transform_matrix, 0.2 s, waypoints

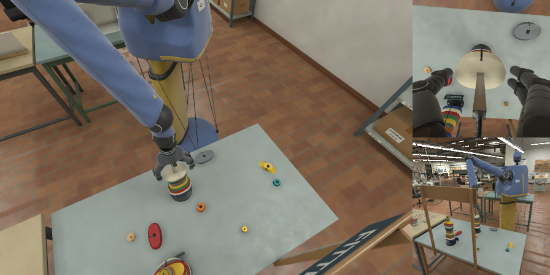R 225 -754 248, 1 -1 -100, 73 68 0, 123, tips 0 -73 177, 15 72 178, -15 72 178. Base. Camera 476 -1096 1076, -16 55 -82, 96 27 -1
matrix: -0.683 0.730 0.006 0.225 0.730 0.683 -0.011 -0.754 -0.012 -0.003 -1.000 0.248; gripper: 0.123; thumb: 0.000 -0.073 0.177; index: 0.015 0.072 0.178; middle: -0.015 0.072 0.178
base: 0.000 0.000 0.000

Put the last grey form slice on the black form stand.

matrix: -0.683 0.730 0.006 0.225 0.730 0.683 -0.011 -0.752 -0.012 -0.004 -1.000 0.253
